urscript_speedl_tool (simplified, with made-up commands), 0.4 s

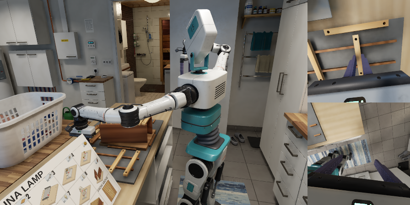R 261 325 1635, 0 100 0, 60 0 80, 128. L -389 607 917, 0 100 0, -97 0 23, 20. Base. Camera 647, -1 33 94, 100 3 0

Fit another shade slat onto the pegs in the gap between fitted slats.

right: speedl(in_tool([0.000, 0.000, 0.000, 0.00, 0.00, 0.00]), a=5)
right: rq_move(0)
left: speedl(in_tool([-0.006, -0.003, -0.123, 0.00, 0.00, 0.00]), a=5)
left: rq_move(236)
set_base([0.000, 0.000, 0.000])
